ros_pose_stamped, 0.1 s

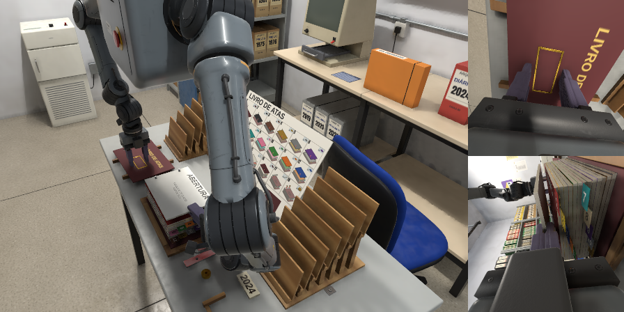R 15 -117 100, -13 99 -3, 0 -3 -100, 4. L -34 304 30, 0 0 -100, 100 7 0, 47. Base. Camera -231 -797 773, 40 72 -57, 88 -48 0
right_pose: {position: {x: 0.0153, y: -0.1166, z: 0.0997}, orientation: {x: -0.717, y: -0.046, z: 0.047, w: 0.694}}
right_gripper: {position: 0.0041}
left_pose: {position: {x: -0.0339, y: 0.3037, z: 0.0299}, orientation: {x: -0.680, y: -0.733, z: 0.000, w: 0.000}}
left_gripper: {position: 0.0475}
base: {forward: 0.0000, left: 0.0000, turn_left: 0.000}

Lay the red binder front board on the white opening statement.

right_pose: {position: {x: 0.0158, y: -0.1157, z: 0.0993}, orientation: {x: -0.725, y: -0.044, z: 0.049, w: 0.686}}
right_gripper: {position: 0.0056}
left_pose: {position: {x: -0.0339, y: 0.3037, z: 0.0290}, orientation: {x: -0.680, y: -0.733, z: 0.001, w: 0.000}}
left_gripper: {position: 0.0444}
base: {forward: 0.0000, left: 0.0001, turn_left: 0.000}
